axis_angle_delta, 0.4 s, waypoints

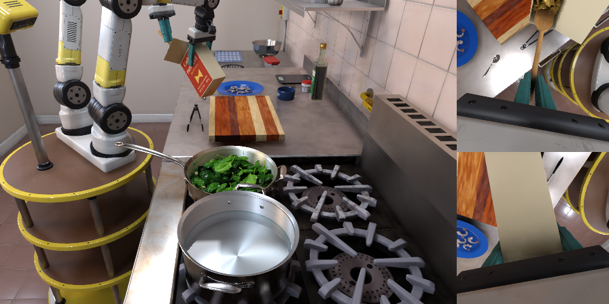R 510 -172 270, 3 27 -96, -100 9 0, 70. L 528 50 330, -2 -28 -96, -100 8 -1, 11. Camera -427 -1225 624, 63 59 -50, 68 -73 0

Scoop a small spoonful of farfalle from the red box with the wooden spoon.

right position: 0.0 0.2 0.2; rotation: 1.00 0.01 0.06 0.8; gripper: 6.5
left position: 0.2 2.0 -2.7; rotation: -1.00 0.08 0.01 11.6; gripper: 0.0
